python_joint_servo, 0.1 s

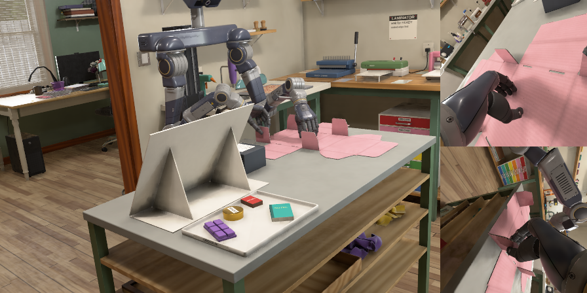R joints -8 -2 -15 123 24 -78 -77, 379 -3 903, 57 3 -82, -5 100 0, 2, tips 15 36 125, 21 53 126, 4 54 126, -12 55 121, -28 57 109. L joints 22 23 -34 97 24 -79 -15, 511 107 867, 1 0 -100, -85 53 -1, 39, tips 15 -19 124, 21 -74 126, 4 -72 125, -13 -75 122, -28 -77 110. Torso joints 588. Base. Camera 1661 -1440 1385, -71 65 -27, 69 71 -9
right.servo_j([-0.144, -0.032, -0.268, 2.144, 0.418, -1.356, -1.347])
right.gripper.move(0.002)
right.move_thumb(0.015, 0.036, 0.125)
right.move_index(0.021, 0.053, 0.126)
right.move_middle(0.004, 0.054, 0.126)
right.move_ring(-0.012, 0.055, 0.121)
right.move_little(-0.028, 0.057, 0.109)
left.servo_j([0.376, 0.404, -0.587, 1.689, 0.416, -1.386, -0.261])
left.gripper.move(0.039)
left.move_thumb(0.015, -0.019, 0.124)
left.move_index(0.021, -0.074, 0.126)
left.move_middle(0.004, -0.072, 0.125)
left.move_ring(-0.013, -0.075, 0.122)
left.move_little(-0.028, -0.077, 0.110)
torso.move(0.588)
base.move(0.000, 0.000, 0.000)

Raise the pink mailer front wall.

right.servo_j([-0.144, -0.024, -0.268, 2.142, 0.420, -1.363, -1.343])
right.gripper.move(0.000)
right.move_thumb(0.016, 0.043, 0.123)
right.move_index(0.021, 0.048, 0.125)
right.move_middle(0.004, 0.051, 0.125)
right.move_ring(-0.012, 0.049, 0.122)
right.move_little(-0.028, 0.051, 0.109)
left.servo_j([0.380, 0.385, -0.591, 1.668, 0.413, -1.363, -0.278])
left.gripper.move(0.024)
left.move_thumb(0.015, -0.023, 0.124)
left.move_index(0.021, -0.072, 0.125)
left.move_middle(0.004, -0.073, 0.125)
torso.move(0.587)
